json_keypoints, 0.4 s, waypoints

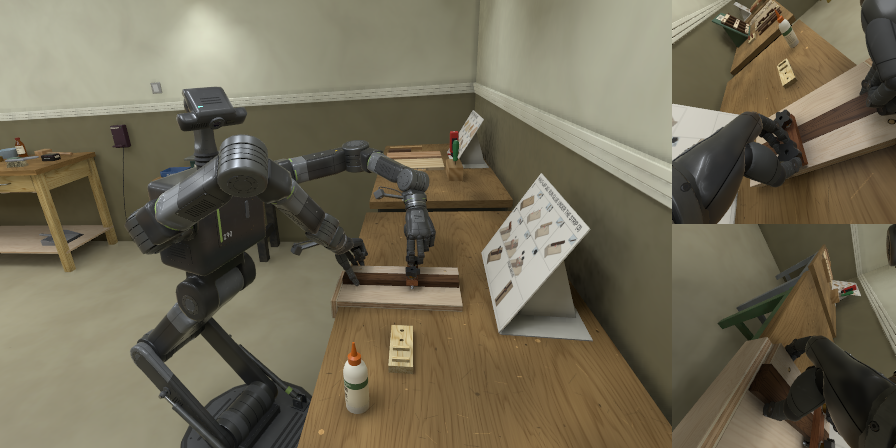R 395 132 892, 41 12 -90, -30 95 -1, 76, tips 17 2 125, 25 93 125, 7 93 125, -11 43 56, -22 42 51. L 542 197 934, 0 0 -100, -44 90 -1, 19, tips 26 -30 124, 24 -66 126, 3 -62 124, -10 -43 56, -21 -42 51. Base. Camera 853 -821 1466, -44 82 -37, 89 45 -7
{"right": {"points": [345.8, 117.3, 1000.7, 409.6, 86.3, 892.7, 380.7, 177.6, 891.9], "thumb": [17.1, 2.1, 124.6], "index": [24.9, 92.9, 125.4], "middle": [7.3, 92.7, 125.2], "ring": [-10.7, 43.2, 55.9], "little": [-21.8, 41.6, 51.1]}, "left": {"points": [541.5, 197.9, 1054.1, 533.3, 215.1, 934.0, 550.5, 179.7, 934.2], "thumb": [25.9, -29.6, 123.6], "index": [23.9, -65.6, 125.5], "middle": [3.4, -62.3, 124.3], "ring": [-10.1, -43.0, 55.7], "little": [-21.4, -41.5, 50.9]}, "base": [0.0, 0.0, 0.000]}

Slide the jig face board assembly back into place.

{"right": {"points": [351.6, 116.6, 999.2, 414.1, 93.4, 891.6, 389.5, 170.3, 891.0], "thumb": [10.5, 40.3, 119.6], "index": [23.2, 71.3, 125.3], "middle": [6.2, 74.8, 123.1], "ring": [-10.8, 43.4, 55.9], "little": [-21.4, 40.8, 51.2]}, "left": {"points": [541.7, 194.9, 1055.0, 533.0, 213.7, 934.9, 550.5, 174.9, 935.1], "thumb": [26.1, -28.4, 123.7], "index": [24.0, -68.0, 125.5], "middle": [3.2, -63.3, 124.3], "ring": [-10.3, -43.3, 55.3], "little": [-21.0, -41.5, 50.9]}}
